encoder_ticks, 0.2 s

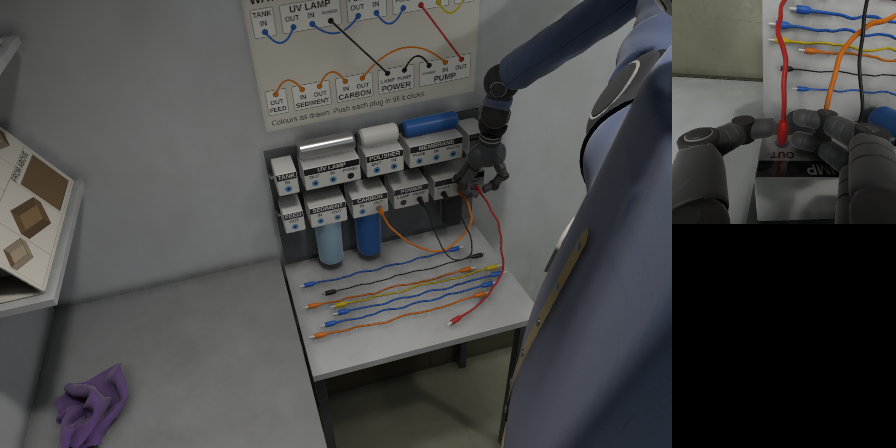R joints 29 99 -73 94 -40 2 51, 403 -890 934, 11 -5 -99, 78 63 6, 18, tips 0 -21 159, 15 20 160, -15 19 160. Torso joints 932. Base. Camera 152 473 1883, 38 -70 -61, -91 -41 -9
2381,3169,1220,3119,1593,2066,2624,18,0,-21,159,15,20,160,-15,19,160,932,0,0,2048

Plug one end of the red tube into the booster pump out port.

2382,3190,1227,3155,1586,2061,2628,18,0,-21,159,15,19,160,-15,20,160,932,0,0,2048
